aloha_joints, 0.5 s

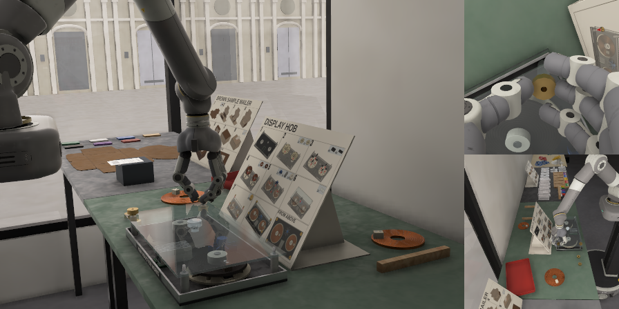R joints -37 44 -7 107 1 34 41, 506 272 936, 0 0 -100, 90 -45 1, 21, tips 0 -20 175, 30 11 175, 0 23 179, -30 9 175. Torso joints 897. Base. Camera 143 -1006 1292, 33 93 -19, 94 -34 -4
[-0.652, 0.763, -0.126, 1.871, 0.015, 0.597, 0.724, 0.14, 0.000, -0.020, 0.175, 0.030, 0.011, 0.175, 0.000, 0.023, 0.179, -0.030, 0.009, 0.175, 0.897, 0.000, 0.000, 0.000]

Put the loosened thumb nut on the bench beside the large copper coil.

[-0.414, 0.767, 0.155, 1.867, -0.366, 0.605, -0.171, 0.04, 0.000, -0.006, 0.170, 0.030, 0.012, 0.175, 0.000, 0.009, 0.174, -0.030, 0.010, 0.175, 0.897, 0.000, 0.000, -0.001]
